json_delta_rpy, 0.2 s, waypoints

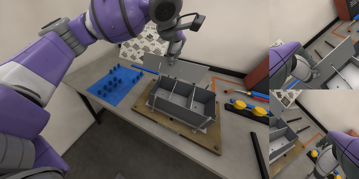R 490 -251 251, 0 0 -100, 96 30 0, 72, tips 15 -12 123, 16 105 124, 6 44 74, -10 40 66. L 554 91 241, 6 -3 -100, -98 19 -7, 0, tips 17 -39 124, 21 -52 126, 3 -50 124, -13 -46 121. Base. Camera 173 42 432, 60 36 -71, 52 -85 0

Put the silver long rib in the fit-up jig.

{"right": {"position": {"x": 0.0, "y": 0.3, "z": -0.1}, "rotation": {"roll": 0.5, "pitch": 0.0, "yaw": -0.2}, "grip": 0.74, "thumb": {"thumb_x": 0.3, "thumb_y": 0.8, "thumb_z": 0.2}, "index": {"index_x": 0.0, "index_y": 0.0, "index_z": 0.1}, "middle": {"middle_x": 0.0, "middle_y": 0.0, "middle_z": -0.1}, "ring": {"ring_x": 0.0, "ring_y": 0.1, "ring_z": 0.0}}, "left": {"position": {"x": -15.0, "y": -91.0, "z": 0.0}, "rotation": {"roll": 0.9, "pitch": 0.5, "yaw": -0.2}, "thumb": {"thumb_x": 3.1, "thumb_y": -34.1, "thumb_z": -18.6}, "index": {"index_x": -2.8, "index_y": 24.1, "index_z": -12.2}, "middle": {"middle_x": 1.0, "middle_y": 6.7, "middle_z": -3.5}, "ring": {"ring_x": 1.1, "ring_y": 4.2, "ring_z": -2.2}}, "base": {"forward": -0.4, "left": 0.1, "turn_left": 0.0}}
